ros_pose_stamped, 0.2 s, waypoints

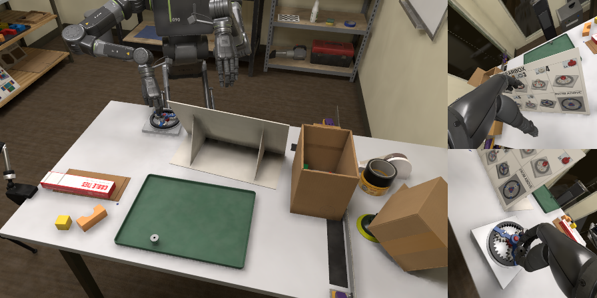R 446 -164 66, -1 1 -100, 98 18 -1, 16, tips 15 31 124, 24 63 125, 6 63 125, -10 43 56, -22 41 51. L 621 82 305, 0 0 -100, -100 0 0, 96, tips 15 12 123, 21 -106 124, 4 -106 125, -13 -107 122, -28 -104 102. Base. Camera 1615 -94 871, -72 14 -67, 17 98 2
right_pose: {position: {x: 0.4460, y: -0.1642, z: 0.0658}, orientation: {x: -0.640, y: -0.768, z: 0.000, w: 0.005}}
right_gripper: {position: 0.0164}
right_thumb: {thumb_x: 0.0147, thumb_y: 0.0314, thumb_z: 0.1242}
right_index: {index_x: 0.0237, index_y: 0.0627, index_z: 0.1253}
right_middle: {middle_x: 0.0062, middle_y: 0.0628, middle_z: 0.1246}
right_ring: {ring_x: -0.0101, ring_y: 0.0430, ring_z: 0.0559}
right_little: {little_x: -0.0217, little_y: 0.0413, little_z: 0.0509}
left_pose: {position: {x: 0.6207, y: 0.0821, z: 0.3051}, orientation: {x: 0.707, y: -0.707, z: -0.001, w: 0.001}}
left_gripper: {position: 0.0960}
left_thumb: {thumb_x: 0.0150, thumb_y: 0.0120, thumb_z: 0.1231}
left_index: {index_x: 0.0211, index_y: -0.1057, index_z: 0.1242}
left_middle: {middle_x: 0.0040, middle_y: -0.1062, middle_z: 0.1253}
left_ring: {ring_x: -0.0125, ring_y: -0.1069, ring_z: 0.1215}
left_little: {little_x: -0.0281, little_y: -0.1044, little_z: 0.1022}
base: {forward: 0.0000, left: 0.0000, turn_left: 0.000}

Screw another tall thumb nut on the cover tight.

right_pose: {position: {x: 0.4476, y: -0.1638, z: 0.0656}, orientation: {x: -0.805, y: -0.594, z: 0.002, w: 0.002}}
right_gripper: {position: 0.0010}
right_thumb: {thumb_x: 0.0170, thumb_y: 0.0424, thumb_z: 0.1212}
right_index: {index_x: 0.0222, index_y: 0.0560, index_z: 0.1233}
right_middle: {middle_x: 0.0055, middle_y: 0.0583, middle_z: 0.1234}
right_ring: {ring_x: -0.0102, ring_y: 0.0433, ring_z: 0.0557}
right_little: {little_x: -0.0211, little_y: 0.0409, little_z: 0.0514}
left_pose: {position: {x: 0.6209, y: 0.0824, z: 0.3050}, orientation: {x: 0.707, y: -0.707, z: -0.001, w: 0.002}}
base: {forward: 0.0000, left: 0.0001, turn_left: 0.000}
